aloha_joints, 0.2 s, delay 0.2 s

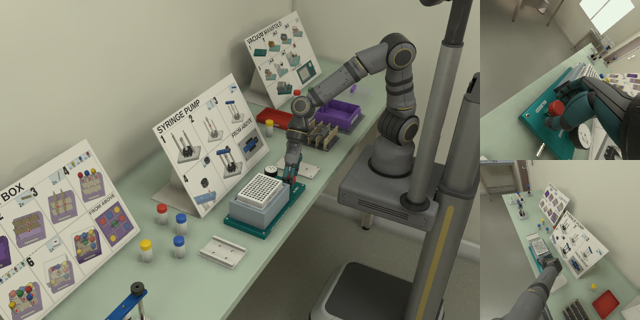R joints -63 5 -23 123 51 42 -91, 284 310 58, 0 -1 -100, -8 100 -1, 42, tips 13 12 104, 18 67 105, 4 67 105. Torso joints 530. Base. Camera -202 1471 974, 41 -72 -56, -87 -50 -1
[-1.094, 0.086, -0.409, 2.144, 0.882, 0.734, -1.583, 0.52, 0.013, 0.012, 0.104, 0.018, 0.067, 0.105, 0.004, 0.067, 0.105, 0.530, 0.000, 0.000, 0.000]

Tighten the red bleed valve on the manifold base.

[-1.019, 0.448, -0.407, 1.688, 0.755, 1.434, -2.283, 0.52, 0.013, 0.011, 0.104, 0.018, 0.067, 0.105, 0.004, 0.067, 0.105, 0.530, 0.000, 0.000, 0.000]
